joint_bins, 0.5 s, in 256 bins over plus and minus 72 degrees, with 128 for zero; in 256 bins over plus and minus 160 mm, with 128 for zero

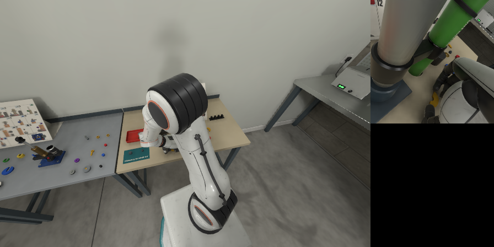R joints -23 20 132 -66 58 128, 463 26 759, 0 0 -100, 18 -98 0, 21, tips 24 37 154, 24 97 156, 9 62 105, -14 57 94, -31 55 85. Torso joints 455. Base. Head -23 48. Camera 14 126 1520, 62 -26 -74, -39 -92 0

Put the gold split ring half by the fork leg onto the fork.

128 128 128 128 128 128 33 128 128 128 128 126 128 128 128 127 128 128 127 129 128 127 128 128 128 128 128 128
